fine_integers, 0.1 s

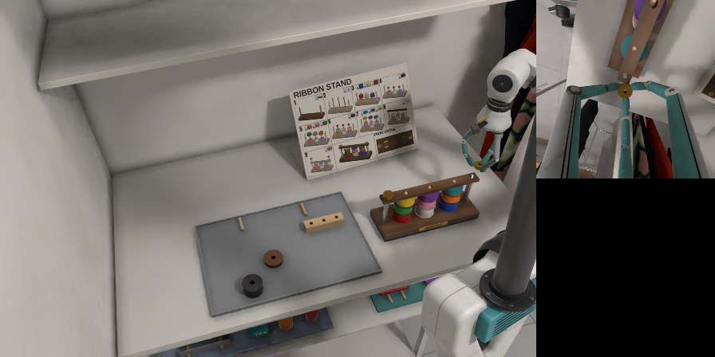R 410 -436 169, 0 -1 -100, 92 -40 0, 23, tips 0 -19 199, 15 9 199, -15 9 199. Base. Camera -201 530 1133, 65 -31 -70, -49 -87 -7
40985,-43562,16896,26273,17160,-85,2311,0,-1902,19941,1519,856,19947,-1499,886,19908,0,0,0

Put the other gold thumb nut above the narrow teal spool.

40856,-42814,16949,26273,17129,-99,773,0,-765,19624,307,-127,19443,-357,17,19495,-4,-3,-2
